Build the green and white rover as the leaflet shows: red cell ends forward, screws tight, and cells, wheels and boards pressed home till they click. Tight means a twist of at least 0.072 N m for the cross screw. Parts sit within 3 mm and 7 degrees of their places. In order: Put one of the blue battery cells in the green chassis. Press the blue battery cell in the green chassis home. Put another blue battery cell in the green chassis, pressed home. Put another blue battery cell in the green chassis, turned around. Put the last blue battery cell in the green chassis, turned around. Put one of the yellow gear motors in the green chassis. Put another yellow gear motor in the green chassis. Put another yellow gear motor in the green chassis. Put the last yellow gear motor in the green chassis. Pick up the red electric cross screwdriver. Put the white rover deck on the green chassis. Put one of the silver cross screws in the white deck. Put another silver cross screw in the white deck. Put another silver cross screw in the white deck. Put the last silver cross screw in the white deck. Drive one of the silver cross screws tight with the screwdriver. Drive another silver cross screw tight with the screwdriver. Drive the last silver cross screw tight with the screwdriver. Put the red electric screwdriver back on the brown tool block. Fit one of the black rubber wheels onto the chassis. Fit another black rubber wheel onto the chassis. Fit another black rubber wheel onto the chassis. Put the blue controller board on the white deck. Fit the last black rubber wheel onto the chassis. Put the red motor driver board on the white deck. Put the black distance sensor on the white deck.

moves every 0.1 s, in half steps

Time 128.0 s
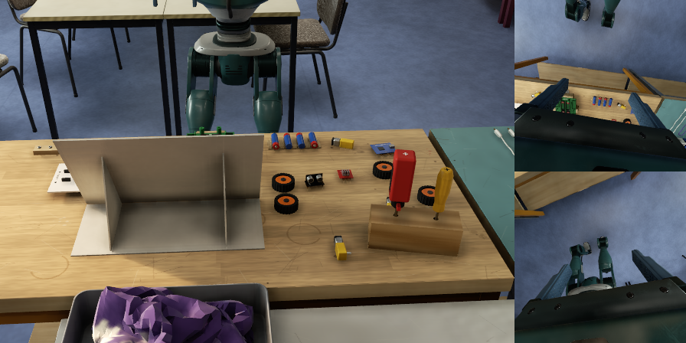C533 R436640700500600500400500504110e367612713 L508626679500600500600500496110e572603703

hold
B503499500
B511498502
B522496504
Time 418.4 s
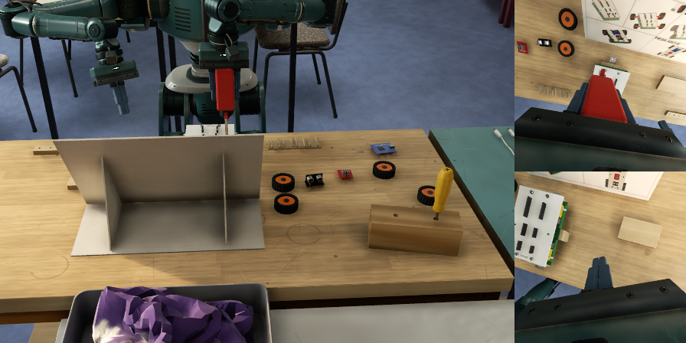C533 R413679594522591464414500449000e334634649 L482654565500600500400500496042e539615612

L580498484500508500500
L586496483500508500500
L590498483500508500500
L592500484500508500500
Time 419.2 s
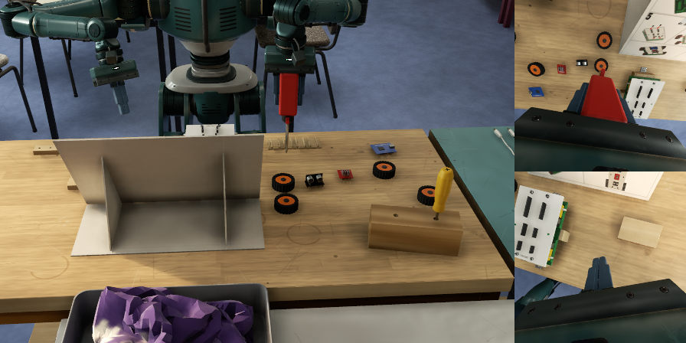C533 R413679594522591464414500449000e334634649 L520654559499600500400499509042e559617620

L588496483500508498500
L573498487500506500500
L554498493500504500500
L529498497
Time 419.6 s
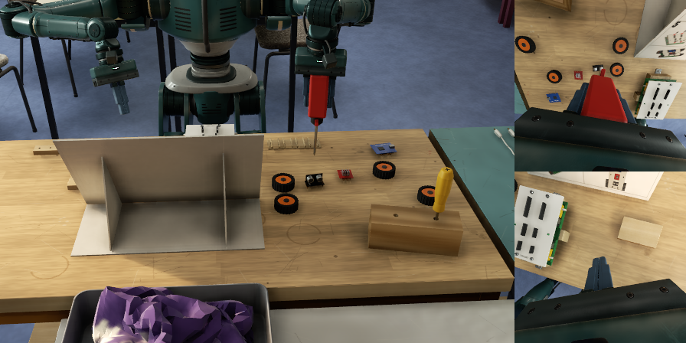C533 R413679594522591464414500449000e334634649 L535654556499600500401499513042e563618623

hold
hold
hold
L498498502500502500500
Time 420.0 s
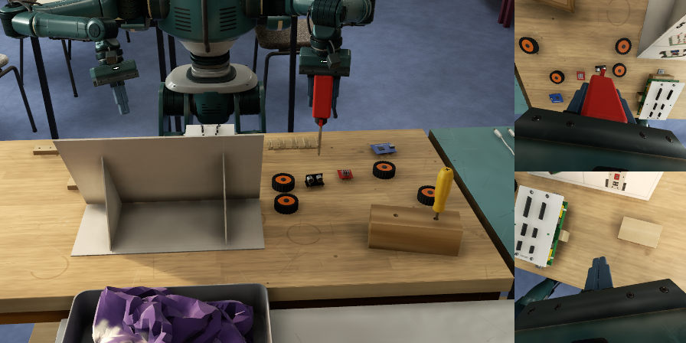C533 R413679594522591464414500449000e334634649 L537654556500600500401500513042e563617623

hold
L500498500
L502498500500498500500 B500501499
B499502497
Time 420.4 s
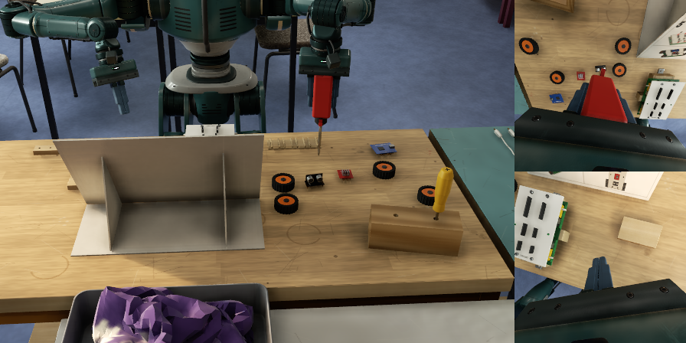C533 R413679594522591464414500449000e334634649 L536654556500600500401500514042e563617623

L504498503 B499502496
L506498503500498500500 B498503495
L506498503 B498503494
L506498503500496500500 B498504493
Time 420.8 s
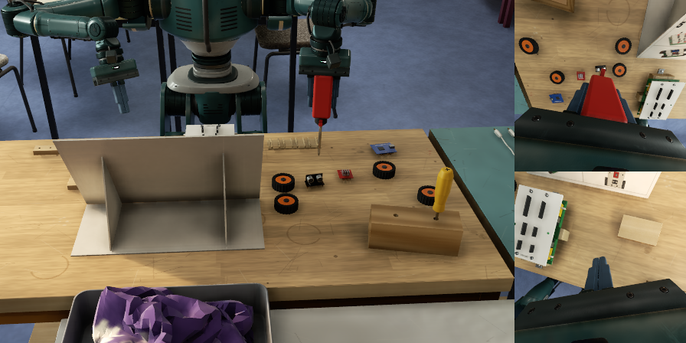C533 R413679596521591464413500450000e335634652 L537654556500600500401500514042e564618623

L505498505 B498505492
L505498505500496500500 B497506491
L507498505500496500500 B497506490
L509496506500496500500 B497506489
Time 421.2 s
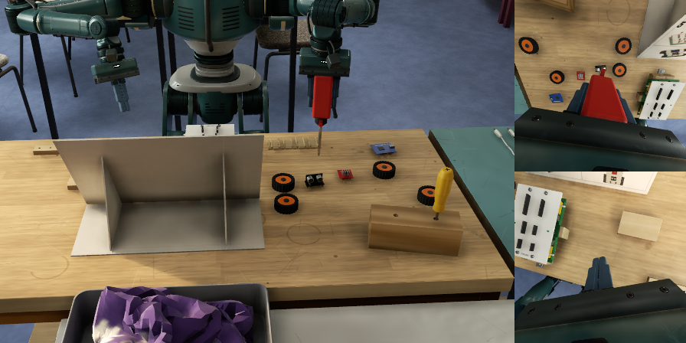C533 R412679598520591463412500452000e336634656 L537654556500600500401500514042e566618622

L509496504500496500500 B497507488
L511498504500494500500 B496508487
L511498506500494500500 B496509486
L511498508500494500500 B496509486
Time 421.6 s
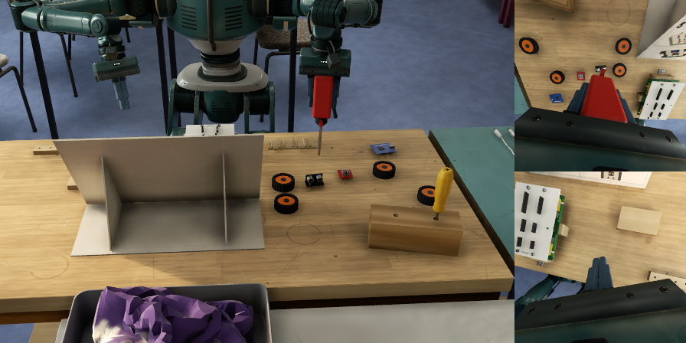C533 R412679602519591462410500455000e338634662 L537654556500600500401500514042e568618621

L511498508500494500500 B496509485
L513498506500494500500 B495510484
L515496509500494500500 B495511482
L515496509500492500500 B494511482
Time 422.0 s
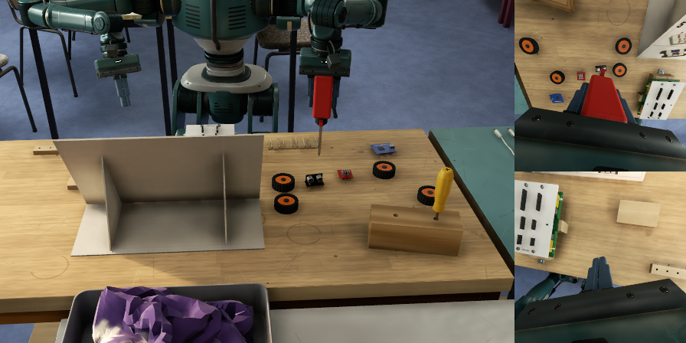C533 R412679606517591462408500460000e340634670 L537654556500600500401500514042e571618620

L515498507500492500500 B494511481
L515498509500492500500 B494512480
L515498509498492500500 B495513479
L517498509500492500500 B494513479
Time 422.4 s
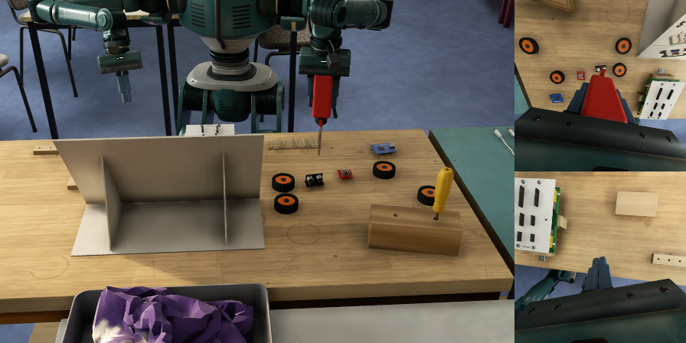C533 R411679612515591461406500465000e344634680 L537654556500600500401500514042e574619618

L517498509500492500500 B494513479
L516496511500490500500 B493513478
L519496509500490500500 B494514477
L519498509500490500500 B493514476
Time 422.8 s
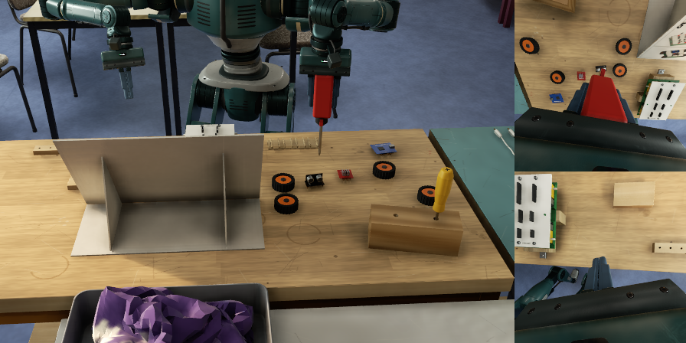C533 R412679618512591460404500471000e349634690 L537654556500600500401500514042e577619615

L519498509500492500500 B493515476
L518498511500490500500 B493515476
L518498511500490500500 B493515475
L521498510500490500500 B493515475
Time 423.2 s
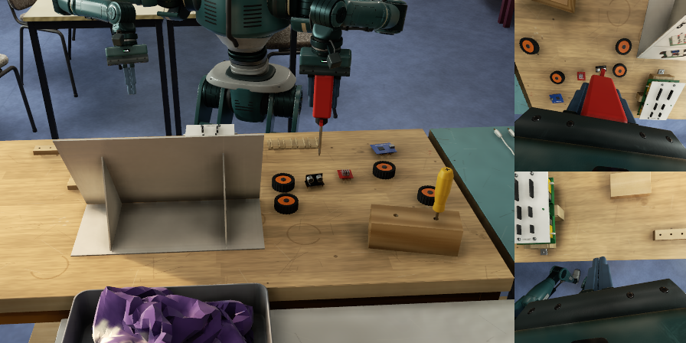C533 R412679625509591459402500478000e355634701 L537654556500600500401500514042e581619612

L520498512500490500500 B493515475
L520498512500490500500 B493515475
L520498512500490500500 B493516474
L520498512500490500500 B492516474
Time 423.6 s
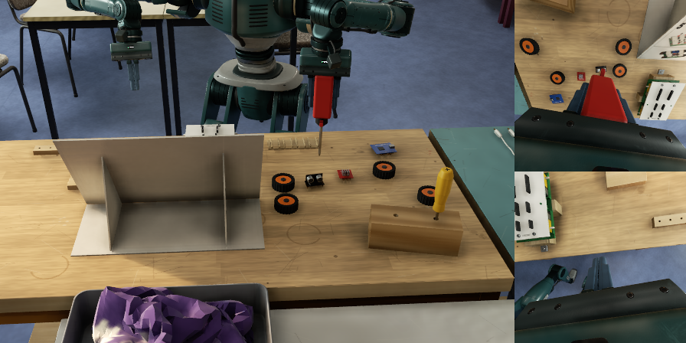C533 R413679632506591458401500485000e362634712 L537654555500600500401500514042e585620609

L520498512500490500500 B492516474
L520498512500490500500 B493516474
L518496511500490500500 B493516474
L521498510502490500500 B493516474
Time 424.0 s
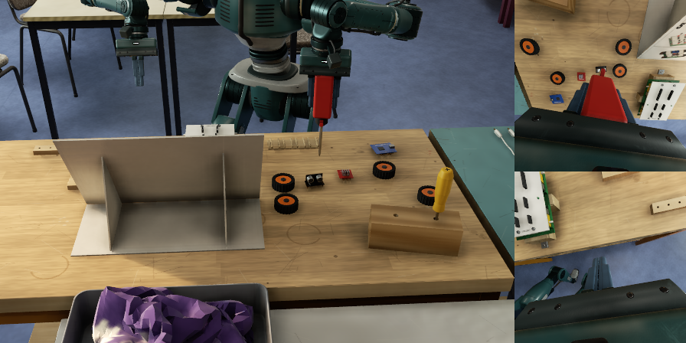C533 R415679639503591458400500493000e370634723 L537654555500600500401500514042e589621605

L520498512500490500500 B492515474
L520498512500490500500 B492515474
L520498512500488500500 B493516474
L520498512500488500500 B493516475
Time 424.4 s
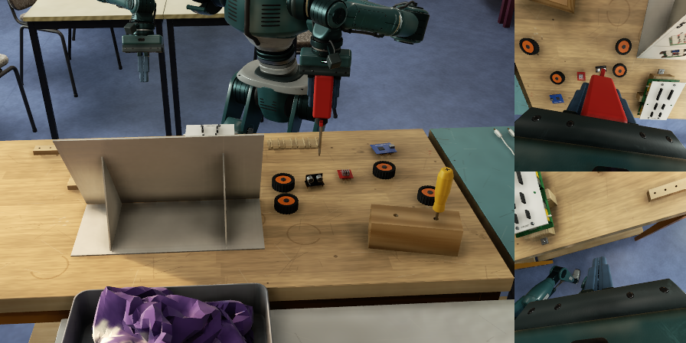C533 R418679646500591458400500501000e379634733 L537654556500600500401500514042e592621601

L521498510500490500500 B493516475
L519496509500490500500 B493515475
L518496511500490500500 B493515475
L519498509500490500500 B493515476
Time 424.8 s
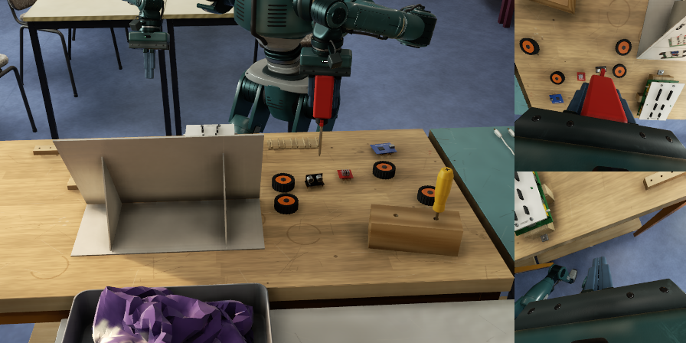C533 R420679652497591458400500508000e388634742 L537654555500600500401500513042e595622596

L521498510500492500500 B493514476
L519498509500492500500 B493514477
L516498511500490500500 B493514477
L516498511500490500500 B494514478
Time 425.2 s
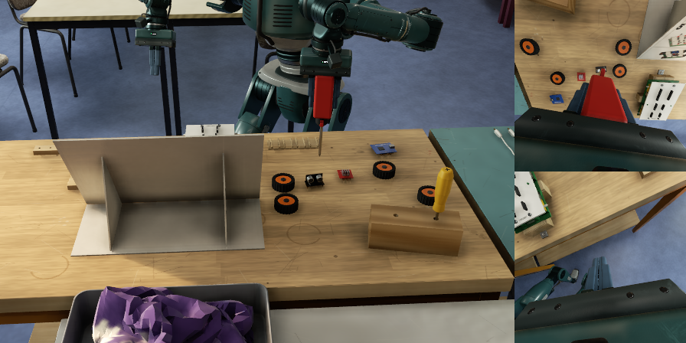C533 R423679658494591458401500515000e398634750 L537654555500600500401500514042e598623592

L519498509500492500500 B494513478
L515498509500492500500 B494513479
L515498509500492500500 B494512479
L517498509500492500500 B494512480
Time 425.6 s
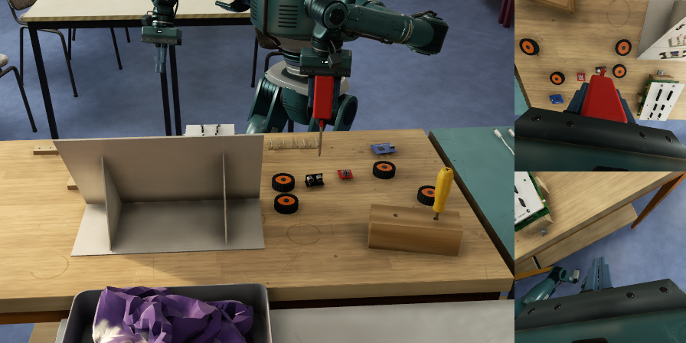C533 R427679663491591459402500521000e406634757 L537654555500600500401500514042e600623588

L515498509500492500500 B495511481
L515496509500492500500 B495511482
L513498506502494500500 B495511483
L513498506502494500500 B495510484
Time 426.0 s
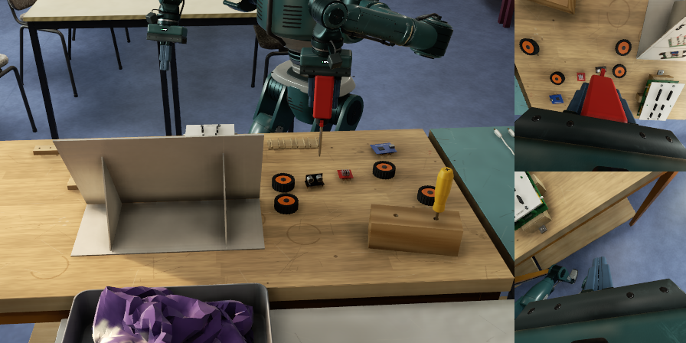C533 R429679667489591459404500526000e414634762 L537654555499600500401499514042e602624584

L513498506500494500500 B495510484
L511498506498494500500 B496509485
L509498506500494500500 B496508486
L511498506500494500500 B496508487
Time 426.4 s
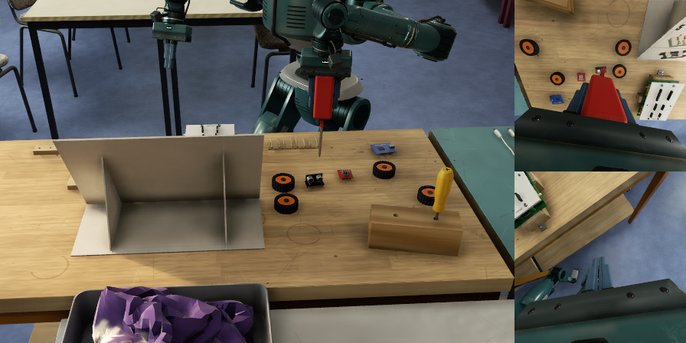C533 R432679671487591460405500531000e421634766 L537654555499600500401499514042e603624581

L509498506500496500500 B496508488
L509498506500496500500 B497507489
L508498503 B497506490
L505498505500496500500 B497505490
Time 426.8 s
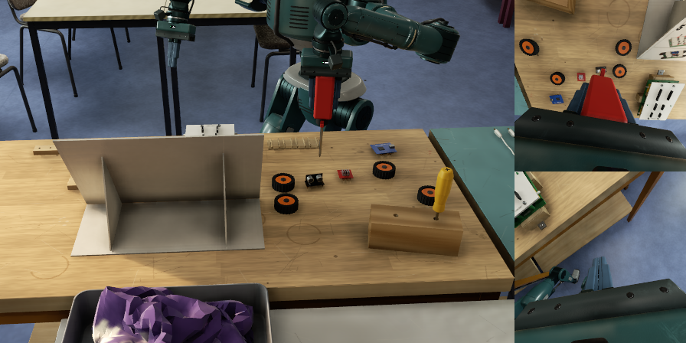C533 R434679673486591460406500534000e426634768 L537654555499600500401499514042e604625578

L507496505 B498505491
L508496503500496500500 B498504493
L504498501 B498504495
L504498503 B498503495
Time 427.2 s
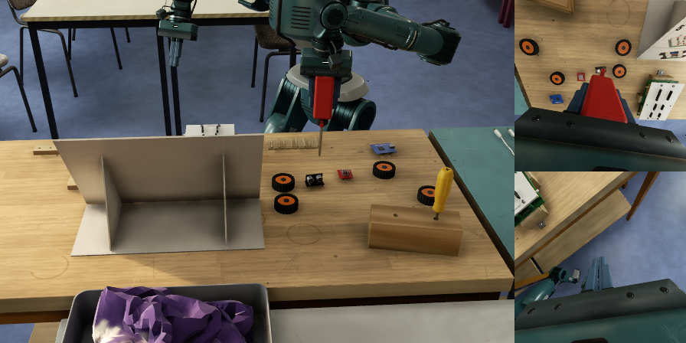C533 R435679675485591461407500536000e430634770 L537654555499600500401499514042e604625577

B499502496
L502498502500498500500 B500501497
B500501498
hold
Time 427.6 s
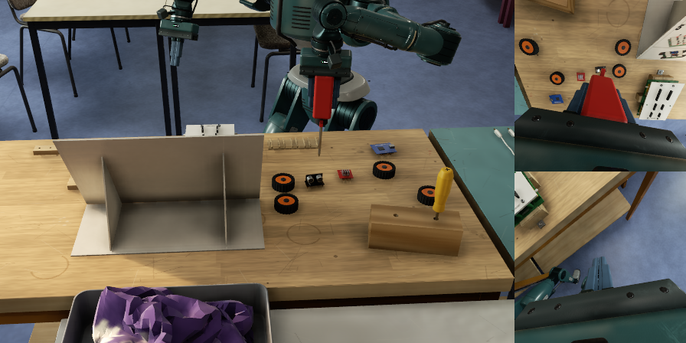C533 R436679675485591461407500537000e431634771 L537654555499600500401499514042e604625576

hold
hold
hold
L510498488
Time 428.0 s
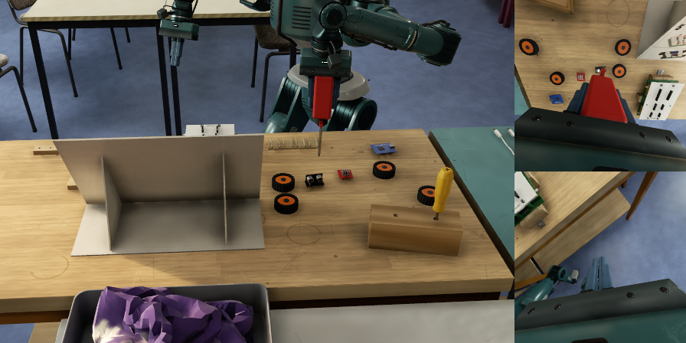C533 R436679675485591461407500537000e431634771 L537654555499600500401499514042e604625576

L523498472
L539498454
L549498442
L550500436
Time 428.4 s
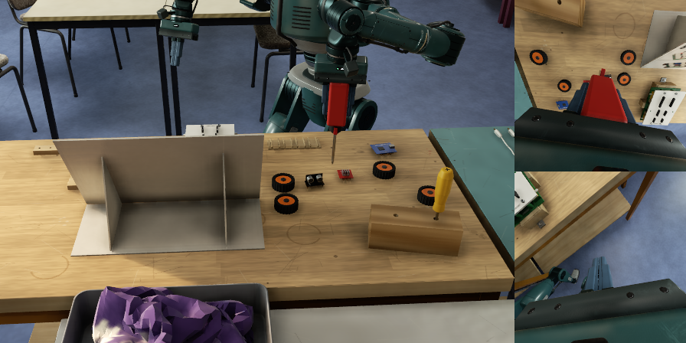C533 R436679675485591461407500537000e431634771 L545654544499600500401499514042e607626577

L548502433
L548502433
L549500431498502500500
L549498431
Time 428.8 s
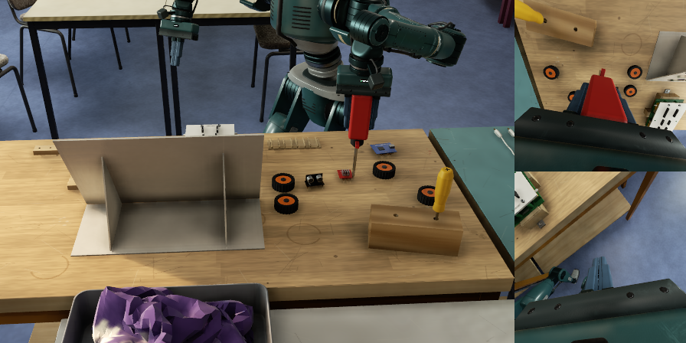C533 R436679675485591461407500537000e431634771 L555655530499600500401499515042e607626578

L548498433
L550498436
L548498435
L546498437
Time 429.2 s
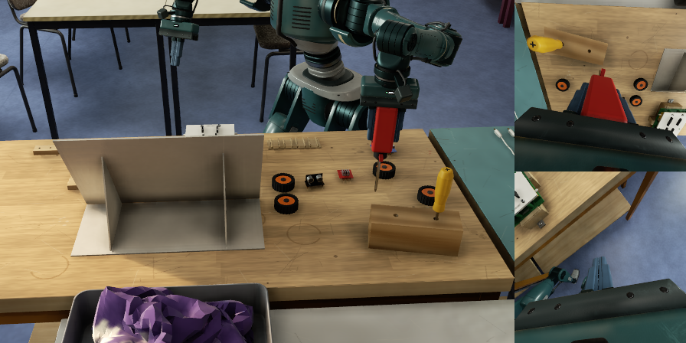C533 R436679675485591461407500537000e431634771 L566655516499600500401499515042e604625576

L543500441
L537500450
L530500459
L517506473
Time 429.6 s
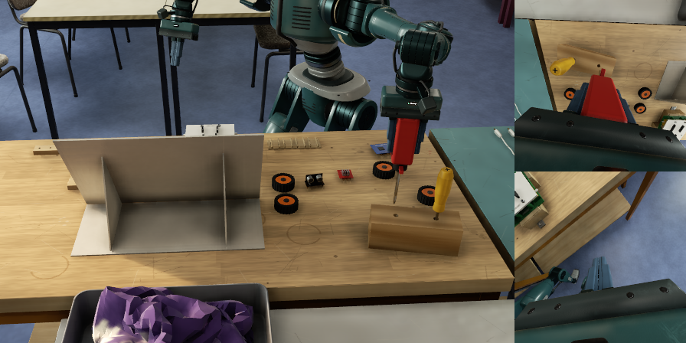C533 R436679675485591461407500537000e431634771 L574656507499600500401499515042e598624574

L507514485
L503516494
L500510500
hold
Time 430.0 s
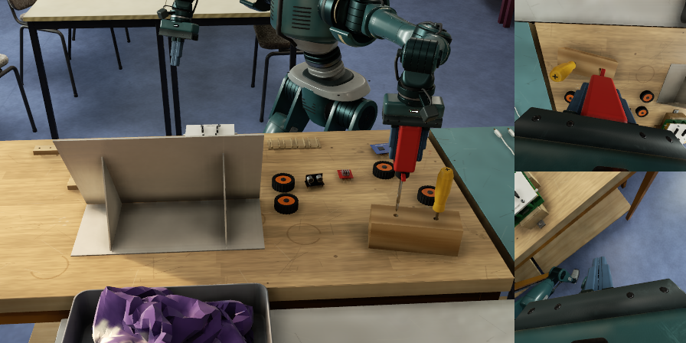C533 R436679675485591461407500537000e431634771 L574659505500600500401500515042e598624574

hold
L500498500
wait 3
L500504502
L502512502
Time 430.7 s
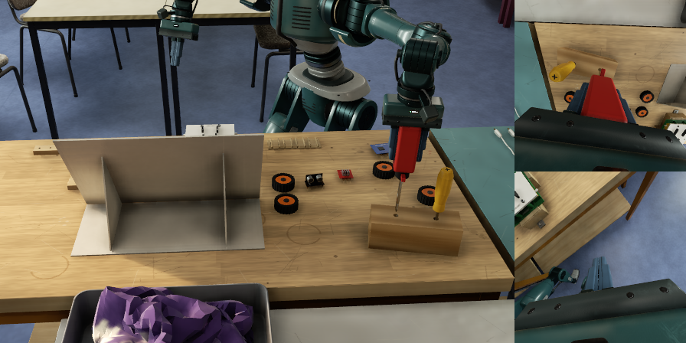C533 R436679675485591461407500537000e431634771 L574659505499600500401500515042e598625574

L502520500
L500524500
L498526502
L500526502
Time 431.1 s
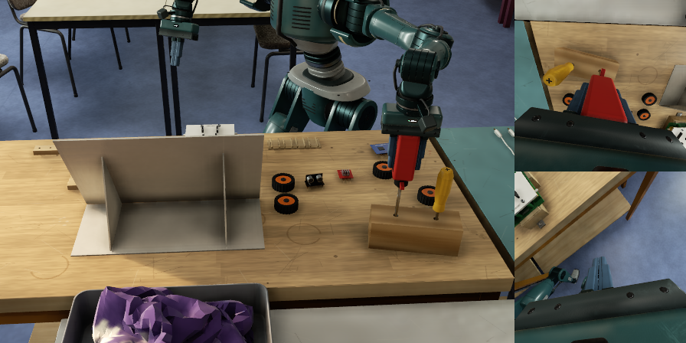C533 R436679675485591461407500537000e431634771 L574665505500600500401500515042e599626574

L502526502
L502526502
L500526500
L500524500
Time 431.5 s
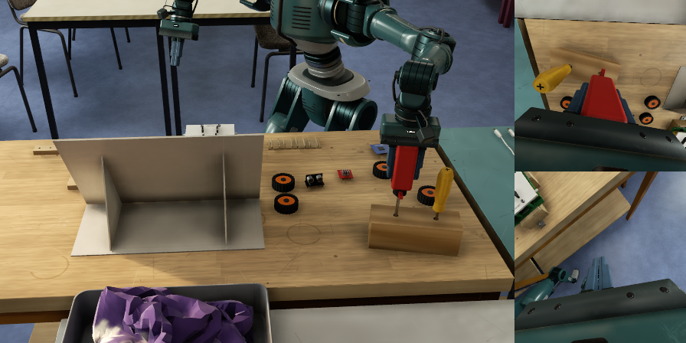C533 R436679675485591461407500537000e431634771 L574671506499600500401499515042e601628575

L500522500
L500518500
L500514500e500496502
L500510500
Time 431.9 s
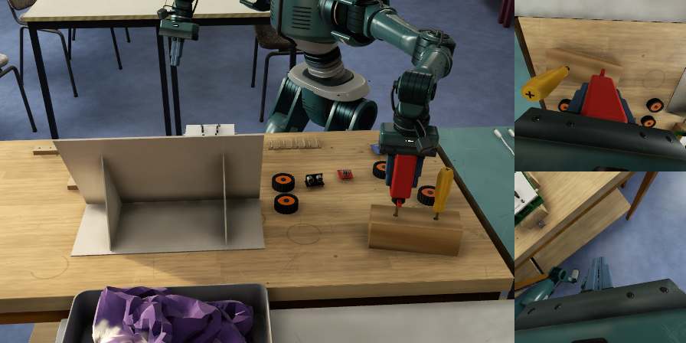C533 R436679675485591461407500537000e431634771 L574675505500600500401500515042e601629575

L500506502
L502506502
hold
hold
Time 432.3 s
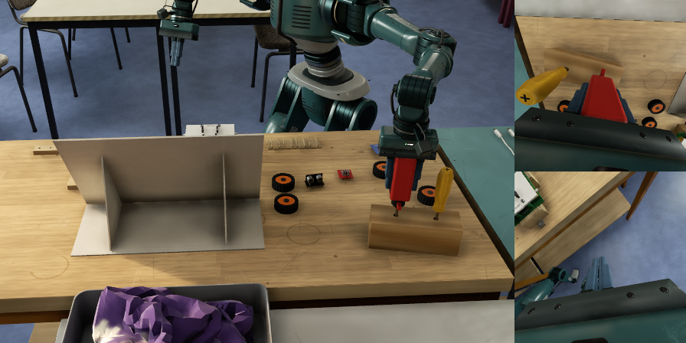C533 R436679675485591461407500537000e431634771 L574677506499600500401499515042e602629575

hold
L500500500500500498518
hold
hold
hold
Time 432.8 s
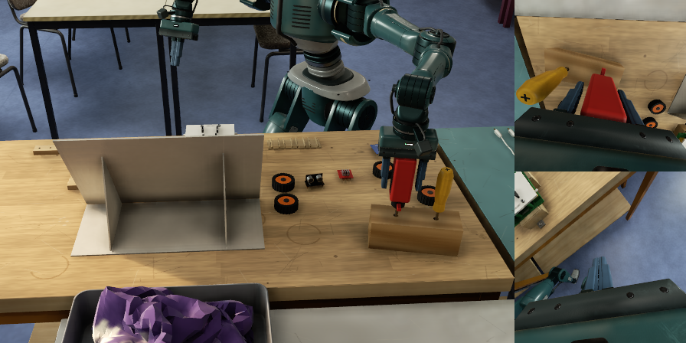C533 R436679676485591461407500537000e431633771 L575677506500600500401500515060e602629575

hold
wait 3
L500490500
L498478500
L498466500
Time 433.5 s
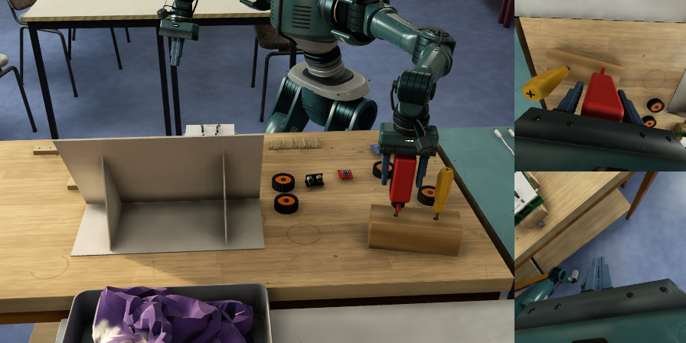C533 R436679675485591461407500537000e431633771 L574674505500600500401500515060e601628575

L498458500
L500454500
L500454502
L501450504
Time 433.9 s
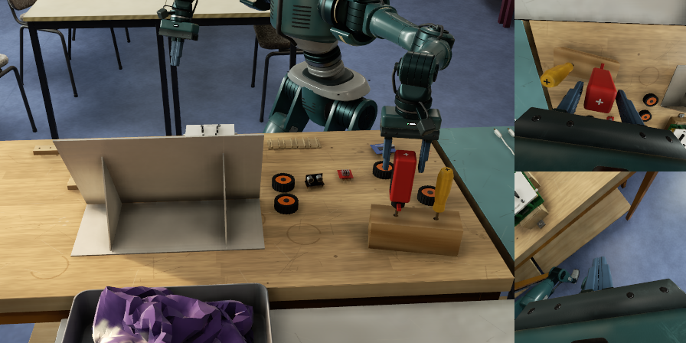C533 R436679675485591461407500537000e431633771 L574664506500600500401500515060e600626574

L501450508
L503450531
L504458558500504500505
L514480571504516499500
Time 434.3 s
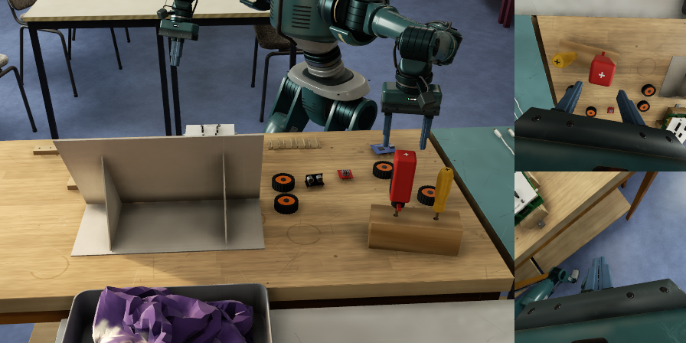C533 R436679675485591461407500537000e431633771 L575655514500600499402500517065e605625576

L520504573506530499506
L522520569509536497500
L524524569509536497505
L525528565511538498500
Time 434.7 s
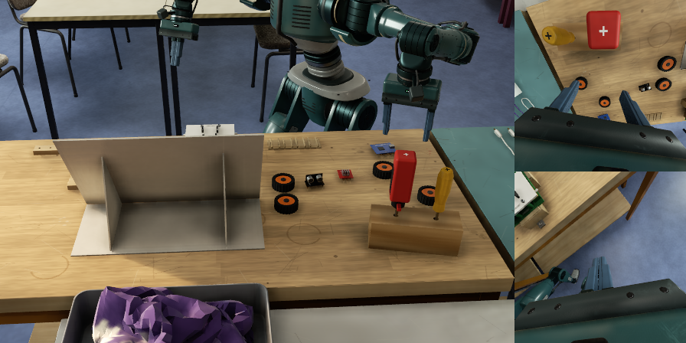C533 R436679675485591461407500537000e431633771 L580658528503600504409501541074e617627583

L526532557511538496500e539516529
L527536545509536494500
L527534533510534490500
L526534525510534488500
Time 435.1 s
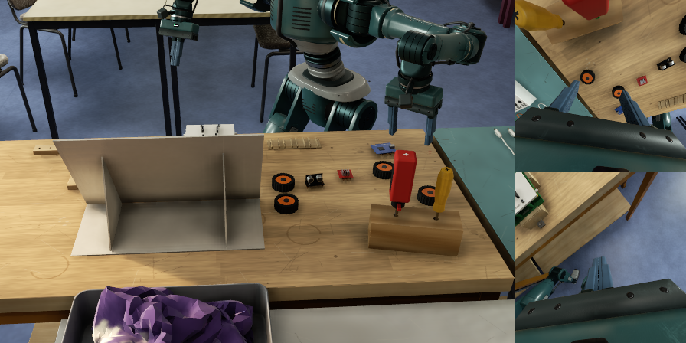C533 R436679676485591461407500537000e431634771 L585665537510599509423502563074e624630589

L527538519508536487500
L530542515508536487500
L530542515508534487500
L528542515508534487500
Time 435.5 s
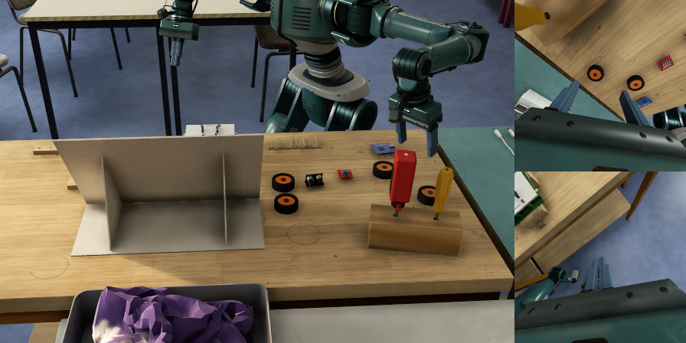C533 R436679675485591461407500537000e431634771 L591674540522597511442504581074e627630591

Re502500500 L528542513506534487500e510506510
L530544513506534487500
L528542511508534487500
L530540513509534485500
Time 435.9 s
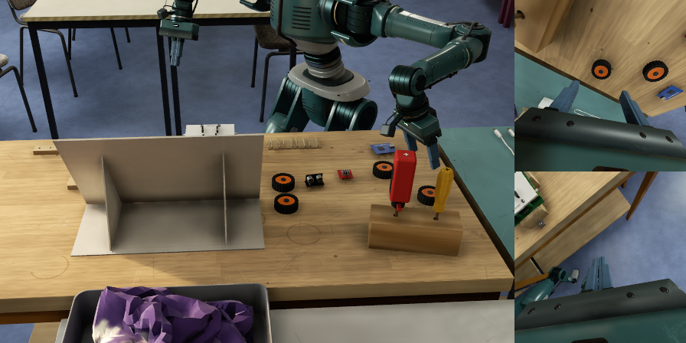C533 R436679676485591461407500537000e431634771 L597683543534593509465504593074e629630593

L528538511506534487500
L528540511506534487500
L527542511508532487500
L523548510508528491500
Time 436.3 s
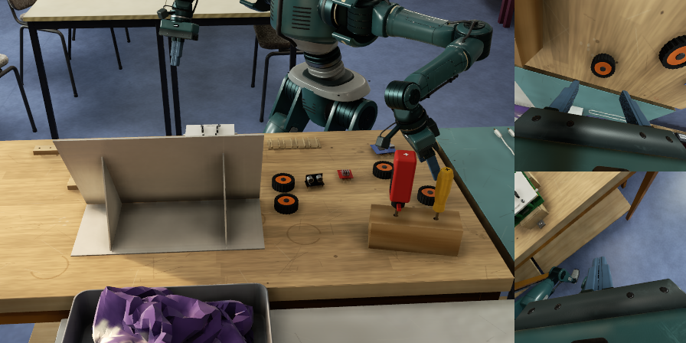C533 R436679676485591461407500537000e431634771 L603692545545589505488501599074e631630595

L517552507505520493500
L509554504
L504550501
L500538500
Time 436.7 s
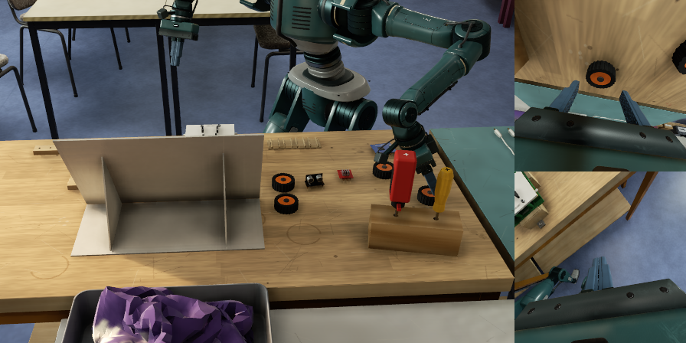C533 R436679675485591461407500537000e431634771 L605703546547588503495499600074e630629594

L500524500
L500510500
L500504500
hold
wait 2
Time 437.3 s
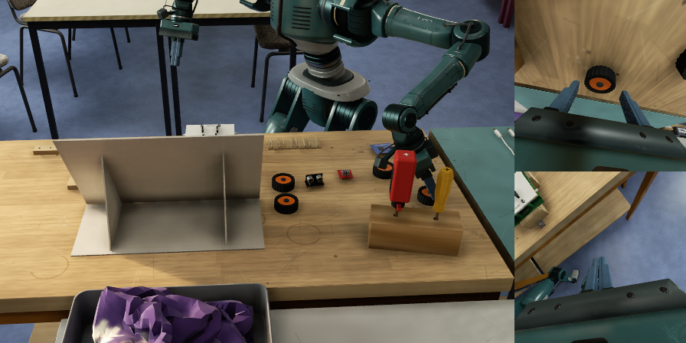C533 R436679675485591461407500537000e431634771 L605705546547588503494499600074e629629594

L498504500
L498508500
L500514498500502500500
L500518498
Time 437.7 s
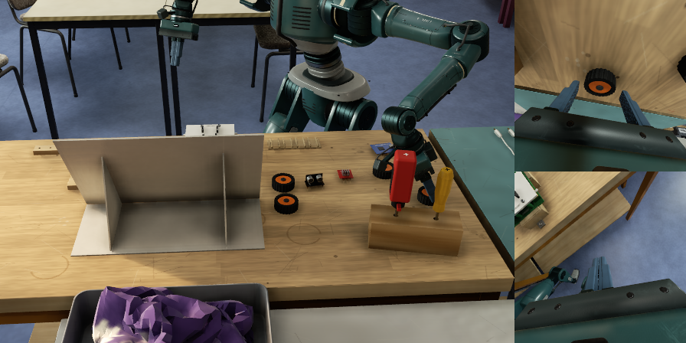C533 R436679675485591461407500537000e431634771 L605707546547588503495499600074e628629593

L500520498
L501518496
L501516496
L498512498
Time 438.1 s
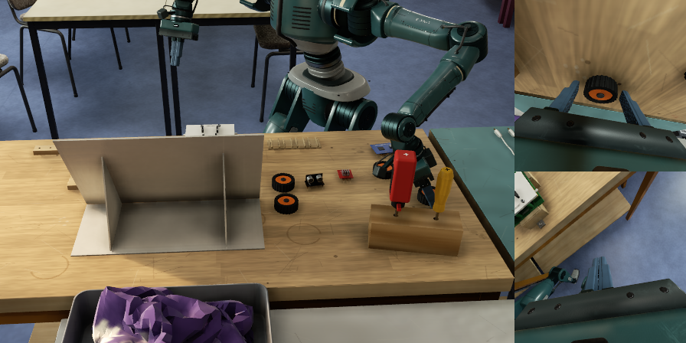C533 R436679675485591461407500537000e431634771 L605711545547588503495499600074e627630592

hold
hold
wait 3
L500500500498500500460
L500500500498500500460
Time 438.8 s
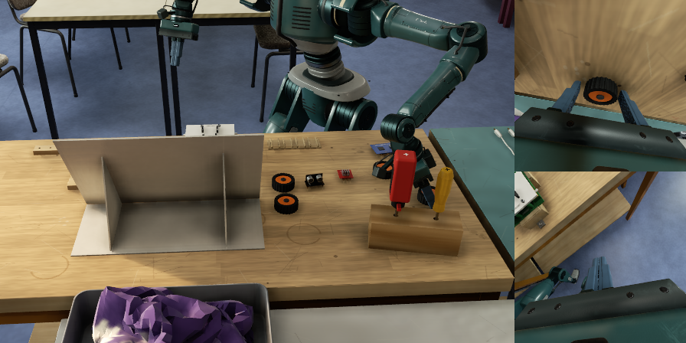C533 R436679675485591461407500537000e431634771 L605711545547588502495500600064e627630591

L500500500500500500460
L500500500500500500460
L500500500500500500490
L500500500500500500490
L500500500500500500490
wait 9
L500492500
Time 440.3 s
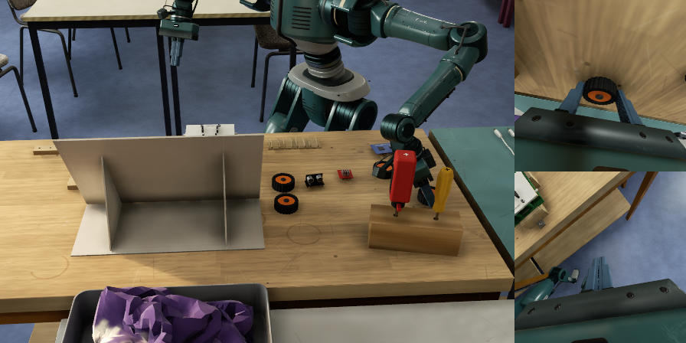C533 R436679675485591461407500537000e431634771 L605711545547588502495500600056e627630591

L500482500
Re502500500 L500472500e510504510
L500466502
L496456501
